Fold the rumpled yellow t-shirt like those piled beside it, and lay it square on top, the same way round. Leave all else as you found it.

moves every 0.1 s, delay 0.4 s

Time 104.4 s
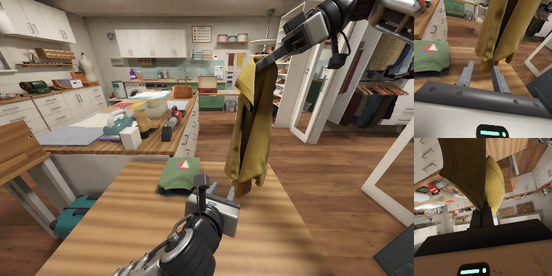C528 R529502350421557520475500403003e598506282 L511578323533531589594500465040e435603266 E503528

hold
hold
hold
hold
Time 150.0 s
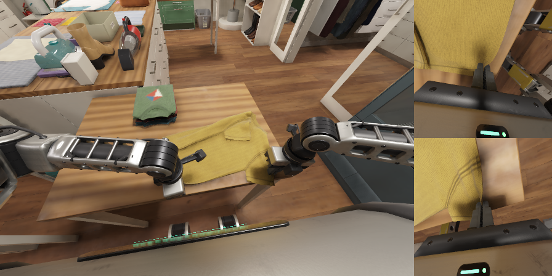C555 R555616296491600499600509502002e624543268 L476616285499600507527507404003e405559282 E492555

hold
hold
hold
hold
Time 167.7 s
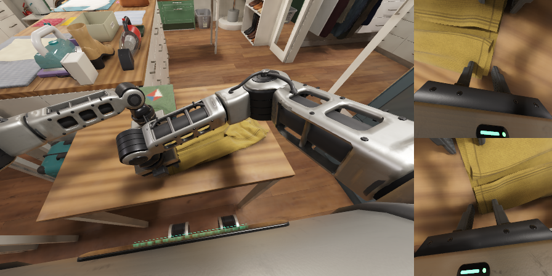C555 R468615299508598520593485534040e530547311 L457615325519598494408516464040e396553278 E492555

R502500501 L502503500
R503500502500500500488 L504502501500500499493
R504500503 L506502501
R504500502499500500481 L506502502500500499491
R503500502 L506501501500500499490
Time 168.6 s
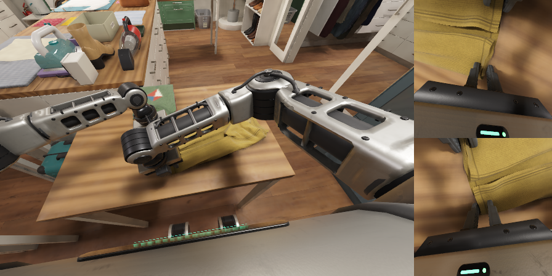C555 R469615300508598520593485534021e532547312 L458616326519598494408516464019e397553279 E492555

R501500500
hold
hold
R500501501500500500497 L501501500500500500497
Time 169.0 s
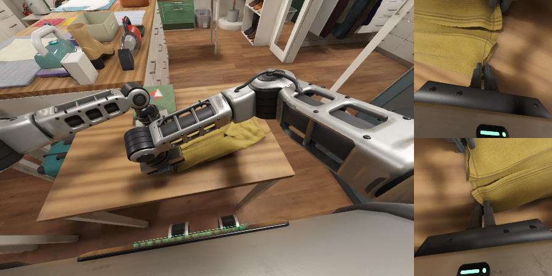C555 R471615300508598520593485534006e533547312 L460616326519598494408516464008e398553280 E492555

hold
R500501500500500500503
hold
hold
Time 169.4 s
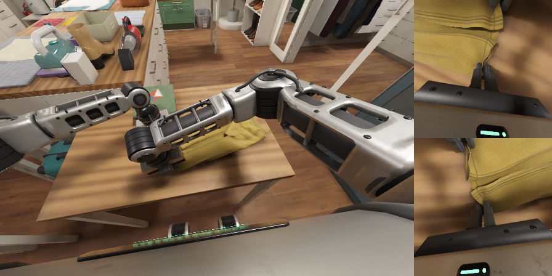C555 R471615300508598520593485534003e533547312 L460615326519598494408516464005e398553280 E492555

L500501500500500500490
hold
hold
hold
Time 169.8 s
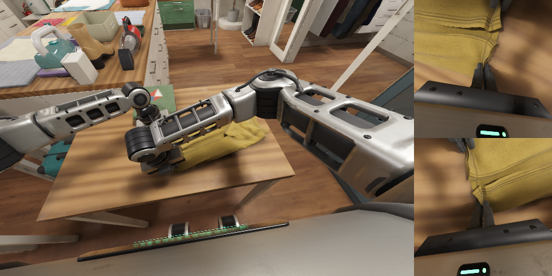C555 R471615300508598520593485534004e533547312 L461616326519598494408516464005e399554280 E492555

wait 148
R500498500 L499499500
R499496500 L498496500
R497493499500500501500e498493501 L497493499499500501500
R496490498 L496490499499500502500
R495488498499500502500 L495488499500500502500
R495487498 L494487499500500502500
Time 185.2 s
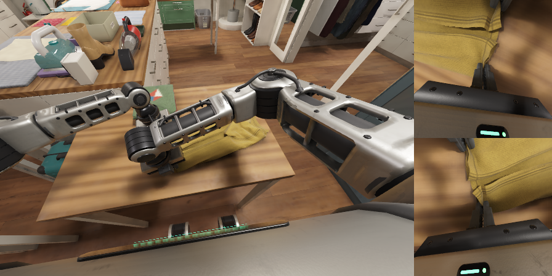C555 R471614300508598520593485534004e533547312 L460615326519598494408516464004e398553280 E492555

R495488498499500502500 L495488498499501502500
R495489498 L496489498499501502500
R496492499500500501500 L497491499499500502500
R497494500500500501500 L497494499
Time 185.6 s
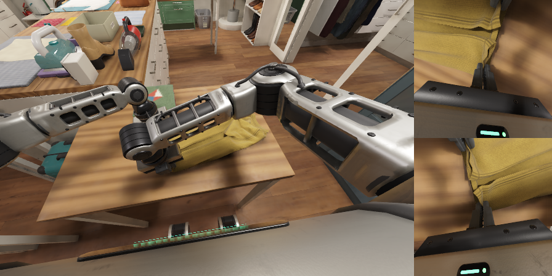C555 R469611300507598519593487534004e533544313 L459611326517598494408514464004e397552280 E492555

L499497499
hold
hold
hold
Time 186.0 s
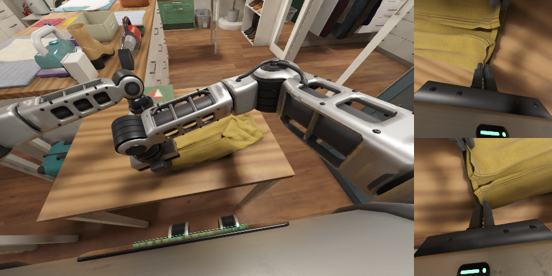C555 R467606299504598519593489535004e532543313 L457607325515599492407511464004e396549280 E492555

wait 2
R497499498 L496500498500500501500
R493498496499500501500 L491499496
R488497494499500502500 L487497495499500502500
R484495494499500503500 L484495494499500503500
R480493494499499503500 L481493494499501503500
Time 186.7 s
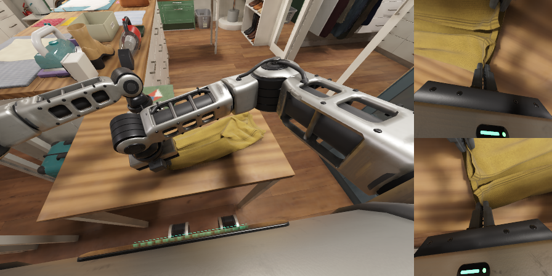C555 R467605299504598519593490535004e532542313 L457606325514599492407511464004e396549280 E492555

R479491493499499503500 L479492493498501503500e489491492
R479490492499500504500 L479491492498500504500e489489492
R480490493499500504500 L480490492498500504500
R481490494498500504500 L481489493498500504500
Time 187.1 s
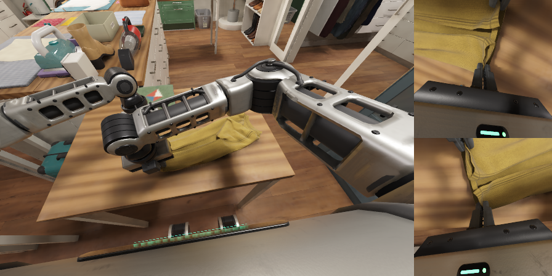C555 R462604297501598517594493535004e529543312 L452605323512599491407508464004e393548277 E492555

R481488493498499504500 L482489494499500504500
R482486493497499505500 L482487494498501506500
R483485493497500506500 L482485494498501507500
R483484494497500506500 L483485494498500507500
